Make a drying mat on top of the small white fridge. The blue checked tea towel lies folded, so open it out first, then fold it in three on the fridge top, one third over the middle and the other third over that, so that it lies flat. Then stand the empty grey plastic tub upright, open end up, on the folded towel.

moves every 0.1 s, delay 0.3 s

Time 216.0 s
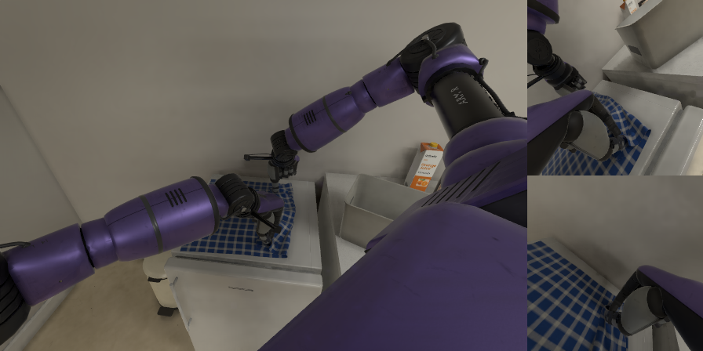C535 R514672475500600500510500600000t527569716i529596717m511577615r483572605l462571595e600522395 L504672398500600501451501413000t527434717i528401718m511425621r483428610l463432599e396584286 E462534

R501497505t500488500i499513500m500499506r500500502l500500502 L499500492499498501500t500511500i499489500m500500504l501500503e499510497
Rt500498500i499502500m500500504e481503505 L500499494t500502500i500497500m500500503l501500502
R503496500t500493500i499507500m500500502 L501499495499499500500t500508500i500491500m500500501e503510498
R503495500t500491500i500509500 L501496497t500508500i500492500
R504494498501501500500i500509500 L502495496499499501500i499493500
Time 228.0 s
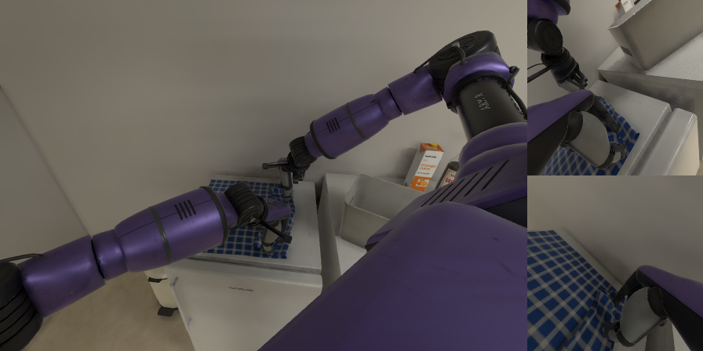C535 R525676470500600500494500600028t526543718i526620719m511576630r483570615l462568604e616525391 L510676394500600500451500413017t527449717i527387718m512423616r482428603l462429594e400588286 E462534

Rt501507499i501494499m500500494r500500495l501501496 Li499495501m499500504r500500504
R501499499t500499501i500501501m500500494r500501495l501501496 L500501499t500504500i499496501m499499503r500500503l501501504
Rt499495502i499504502m500500495r500501495l500501496 Lt500503500m500499503r500501503l500499502
R501500499i498504502m500500495r500501495l500501496 L501500499t500503500i500497501m500499503l500499502
R501501499t499497501m500501496r499501496l500501496 Lm500498502r500501502l501499502
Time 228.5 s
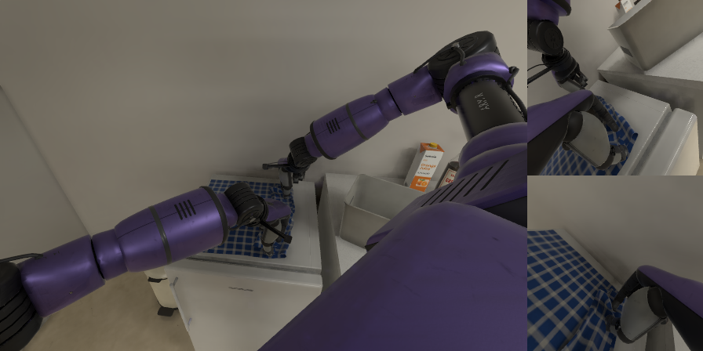C535 R525676470500600500494500600003t528561714i529605716m512575622r483571609l464569598e616526391 L510676393500600500451500413022t526454718i527383719m511427624r483428612l463433601e400588286 E462534

Ri499502501m500502498r499502498l500501499 Lt500501500i499497500m499498502r500501501
Rt500497502i499503501m499501502r499501502l500500502 Lt500499500m500498502
Rm499500505r500500504l501499504 Lt500498500m500498502
R502500499t500497501i499503501m500500504l501499503 Lt500496499i500503499r500500499
Rt500494501i499504501m500500507r500499503l500499503 Lt501488498i502513498m500499497r500499496l500499497
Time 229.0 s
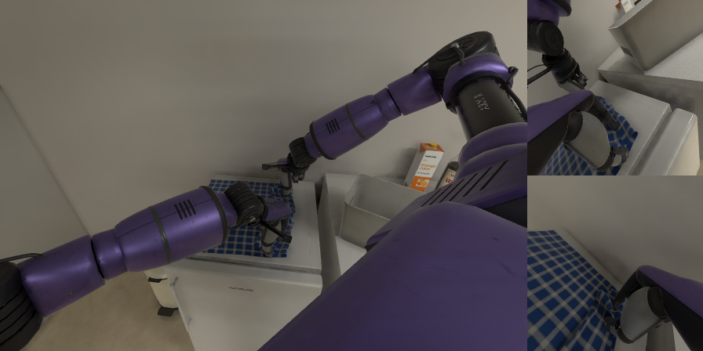C535 R525676470500600500494500600010t526557716i527608718m512577614r482572602l462571592e616526391 L510676394500600500451500413028t526457718i526380720m511425628r483430616l463432604e400588287 E462534

Rt500491501i500506501m500500509r500500503l500499503 Lt502480495i503521495m500501494r500500495l501500495
Rm499500509r500500503l500499503 Lt502478494i503523494m500501494r500500495l501499496
Rt500493501i499505500m499500504r500500504l500500503 Lt500488497i501512497m500500494r500500495l501499496
Rt500494501i499504500m500501503l500500503 L500500499t499501501i499499501m500500494r500499495l501499496
R502500499t500494501r500500504l500500503 L500501499t499507503i498493503m500500495r500499495l501499496
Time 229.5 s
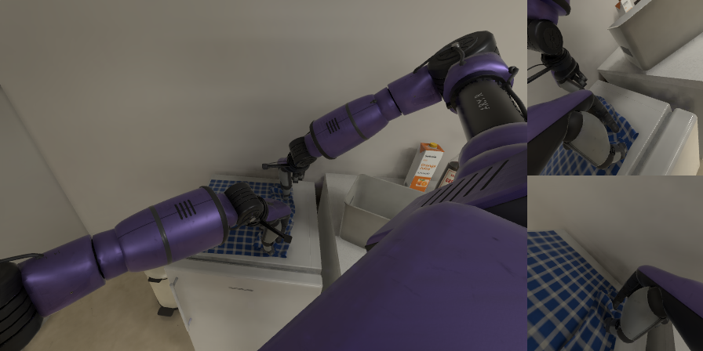C535 R525676470500600500494500600015t526553717i527613719m511576624r483572608l462570598e616525391 L510676394500600500451500413009t527444715i528392717m511424626r483429612l463431601e400588286 E462534

Rt500494500i499503500m500500502r500500503l501500503 Lt499507503i498493503m500500495r499499495l500499496
Rr500499503l501499502 L501501498t500506503i499494503m500500495r499499495l500499496
Ri499501500r500499502l501499502 Lt499505502m500499496r499499496l500499496
Rt500503499i500497499m500500499l500499501 L500501498t499505502i499496502m500499499r500499499l500500499
Rt501515497i501487497m500500495r500500497l500500497 L500501499t500508502i499493502m499499506r500501503l502502504
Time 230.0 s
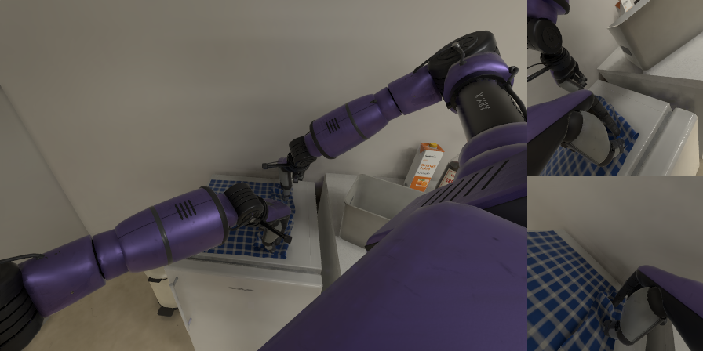C535 R525676470500600500494500600025t526546718i527618719m511576630r483571614l463569603e616525391 L510676394500600500451500413000t527438715i528398717m512424615r483429604l463429594e400588286 E462534

R502500499t502526494i503477494m500499494r500500495l501501495 Lt500510502i499490502m499501508r500501511l501502506
R502500499t503528493i504475493m500500494r500500495 Lt500510501i499489501m499500514r500500508l500502505
Rt501516496i502485496m500500494r500500495l501501496 L501501498t499508501i498490501r500500505l501503505
Rt500503500i500497500m500500494r500501495l501501496 Lt500506500i498491501m500499508r500500504l501502505
R501500499t500498502i499502502m500500495r500501495l501501496 L500500499i498493501
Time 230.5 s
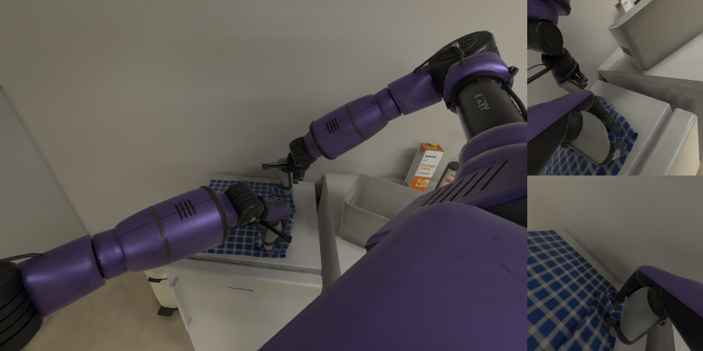C535 R525676470500600500494500600000t528565713i529599715m511575624r483571611l463569600e616526391 L510676394500600500451500413012t527447717i528392719m511424620r483430609l463430597e400588286 E462534

Rt500496502i499504502m500500495r500501495l500501496 Lt500503500r500500503l500499503
R502501499t499495502i499505502m500500495r500501495l500501496 L500501499t500501500r500500502l500499502
Rt499495502i499505502m500501495r499501495l500501496 Lt500496500i500502500m500500499r500500501
Rt499494502i499505502m500502497r499502497l500501497 Lt501490498i501508498m500500495r500500496l500499497
Rt499494502i499505502m499501501r499502500l500500501 Lt501486497i502514497m500501494r500500495l501499495
